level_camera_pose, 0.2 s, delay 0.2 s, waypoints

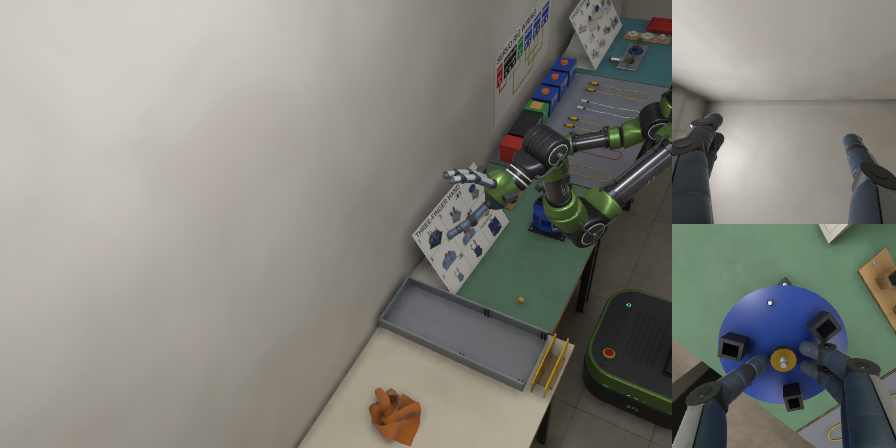R 501 1678 1523, -1 100 2, -32 -2 95, 33, tips 0 -25 145, 12 25 147, -12 25 147. L 69 898 847, -92 -12 -38, -6 98 -17, 126, tips 0 75 145, 12 -74 147, -12 -74 146. Base. Camera 2592, -15 72 68, 98 20 0
R625920631499600502468498595033t500500500i500500500m500500500 L517725462408488462494598483126t500500500i500500500m500500500 B500500500

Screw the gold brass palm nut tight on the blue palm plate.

R625920631499600501402499519034t500499500i500500501 Lm500499500
